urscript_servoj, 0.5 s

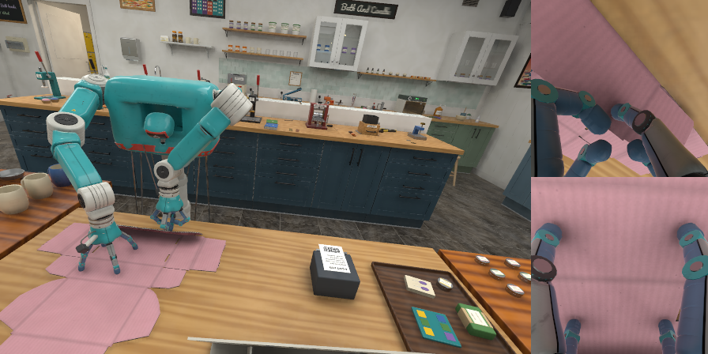R joints 77 4 -95 42 -87 65 8, 512 -13 813, 0 0 -100, -71 -71 0, 126, tips 0 -72 123, 72 0 123, 0 72 123, -72 0 123. L joints 96 32 -122 107 -105 43 -81, 401 135 854, 12 0 -99, -99 0 -12, 4, tips 0 -2 123, 19 0 91, 0 -19 91, -19 0 91. Torso joints 513. Base. Camera 1075 429 1387, -91 2 -41, -2 100 9
servoj([1.3414, 0.0726, -1.6526, 0.7267, -1.5249, 1.1341, 0.1369]) # right
rq_move(0) # right
set_thumb([0.000, -0.072, 0.123]) # right
set_index([0.072, 0.000, 0.123]) # right
set_middle([0.000, 0.072, 0.123]) # right
set_ring([-0.072, 0.000, 0.123]) # right
servoj([1.6768, 0.5630, -2.1334, 1.8604, -1.8273, 0.7427, -1.4059]) # left
rq_move(246) # left
set_thumb([0.000, -0.002, 0.123]) # left
set_index([0.019, 0.000, 0.091]) # left
set_middle([0.000, -0.019, 0.091]) # left
set_ring([-0.019, 0.000, 0.091]) # left
set_torso([0.513])
set_base([0.000, 0.000, 0.0000])

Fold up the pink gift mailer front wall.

servoj([1.3341, 0.0643, -1.6557, 0.7147, -1.5266, 1.1293, 0.1298]) # right
set_thumb([0.000, -0.071, 0.124]) # right
set_index([0.070, 0.000, 0.124]) # right
set_middle([0.000, 0.071, 0.124]) # right
servoj([1.7030, 0.5965, -2.1272, 2.0413, -2.0069, 0.8115, -1.1825]) # left
rq_move(239) # left
set_thumb([0.000, 0.001, 0.124]) # left
set_middle([0.000, -0.020, 0.091]) # left
